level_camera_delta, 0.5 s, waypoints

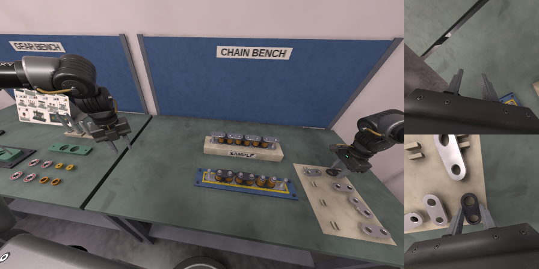R 630 545 361, 0 100 0, 10 0 100, 36. L -318 394 370, 0 100 0, 86 0 52, 39. Base. Camera 565, 0 66 75, 100 0 0

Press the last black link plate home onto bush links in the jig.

R437427479499504500464 L500500500 B500500500
